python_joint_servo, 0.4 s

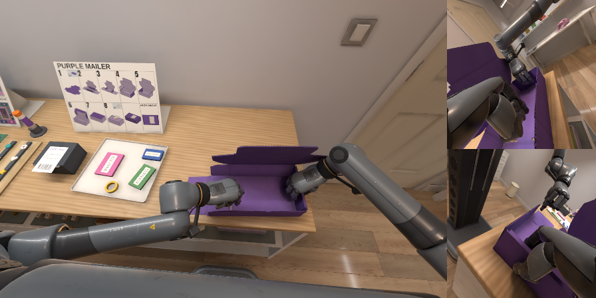R joints 6 52 -24 108 85 -80 -78, 412 -233 859, 0 0 -100, -26 96 0, 4, tips 17 32 123, 24 54 124, 6 51 124, -13 47 121. L joints 10 54 -66 129 12 -26 20, 354 -16 908, 15 -31 -94, -41 85 -34, 0, tips 23 -44 81, 23 -47 124, 6 -44 75, -13 -40 67. Torso joints 759. Base. Camera 124 5 1504, 59 5 -81, 8 -100 0
right.servo_j([0.109, 0.901, -0.421, 1.886, 1.485, -1.391, -1.365])
right.gripper.move(0.004)
right.move_thumb(0.017, 0.032, 0.123)
right.move_index(0.024, 0.054, 0.124)
right.move_middle(0.006, 0.051, 0.124)
right.move_ring(-0.013, 0.047, 0.121)
left.servo_j([0.178, 0.939, -1.159, 2.253, 0.210, -0.448, 0.344])
left.gripper.move(0.000)
left.move_thumb(0.023, -0.044, 0.081)
left.move_index(0.023, -0.047, 0.124)
left.move_middle(0.006, -0.044, 0.075)
left.move_ring(-0.013, -0.040, 0.067)
torso.move(0.759)
base.move(0.000, 0.000, 0.000)

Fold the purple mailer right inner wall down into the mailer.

right.servo_j([0.110, 0.901, -0.421, 1.886, 1.485, -1.392, -1.365])
right.gripper.move(0.000)
right.move_thumb(0.019, 0.056, 0.114)
right.move_index(0.023, 0.039, 0.117)
right.move_middle(0.006, 0.043, 0.120)
right.move_ring(-0.013, 0.044, 0.119)
left.servo_j([0.166, 0.907, -1.166, 2.198, 0.195, -0.418, 0.330])
left.move_thumb(0.023, -0.044, 0.080)
left.move_index(0.024, -0.046, 0.123)
